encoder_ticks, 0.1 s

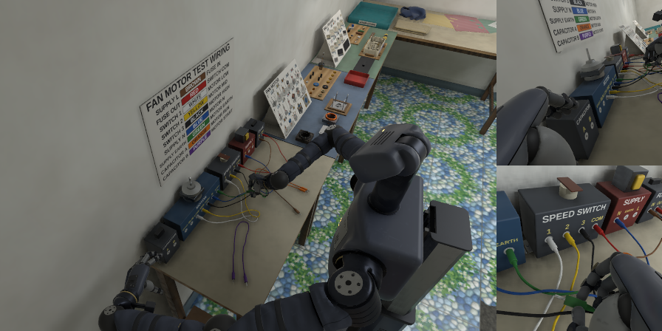R joints 51 57 -81 119 -163 83 -44, 510 -264 72, 34 23 -91, 53 -85 -2, 1, tips 17 34 106, 19 56 108, 7 45 63, -10 43 56, -22 42 51. L joints 64 31 -56 28 132 -85 -75, 638 240 152, -16 -58 -80, -44 76 -47, 96, tips 15 12 123, 21 -106 124, 4 -106 125, -13 -107 122, -28 -104 102. Torso joints 733. Camera 188 613 1166, 25 -67 -70, -93 -37 1
2629,2696,1125,3402,196,2997,1548,1,17,34,106,19,56,108,7,45,63,-10,43,56,-22,42,51,2779,2403,1416,2370,3546,1081,1195,96,15,12,123,21,-106,124,4,-106,125,-13,-107,122,-28,-104,102,733

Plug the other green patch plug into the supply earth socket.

2622,2694,1144,3399,210,3056,1606,0,18,39,104,20,51,105,7,45,63,-10,43,56,-21,41,52,2778,2404,1416,2372,3546,1082,1196,96,15,12,123,21,-106,124,4,-106,125,-13,-107,122,-28,-104,102,733
